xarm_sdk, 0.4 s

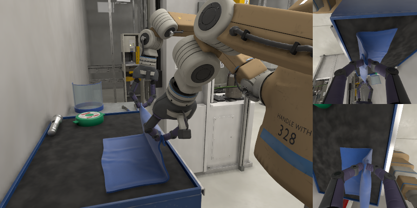R 420 -415 131, 17 0 -99, -99 0 -17, 1, tips 0 -11 144, 0 7 143. L 422 -122 129, 10 -55 -83, 99 3 10, 1, tips 0 10 144, 0 -8 144. Camera 556 364 355, -23 -93 -27, -97 24 -1
right.set_servo_cartesian([419.8, -415.0, 130.9, -170.3, 0.1, -90.1])
right.set_gripper_position(9)
right.move_thumb(0.0, -10.6, 144.0)
right.move_index(0.0, 7.3, 143.2)
left.set_servo_cartesian([421.9, -122.3, 129.2, 172.9, 33.7, 87.6])
left.set_gripper_position(9)
left.move_thumb(0.0, 10.2, 143.8)
left.move_index(0.0, -7.7, 143.6)

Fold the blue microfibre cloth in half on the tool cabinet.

right.set_servo_cartesian([428.5, -415.4, 116.0, -169.4, 0.3, -90.1])
right.set_gripper_position(0)
right.move_thumb(0.0, 13.2, 130.6)
right.move_index(0.0, -25.1, 122.2)
left.set_servo_cartesian([430.1, -121.5, 113.9, 171.5, 34.2, 87.2])
left.set_gripper_position(0)
left.move_thumb(0.0, -13.5, 130.6)
left.move_index(0.0, 25.2, 122.2)
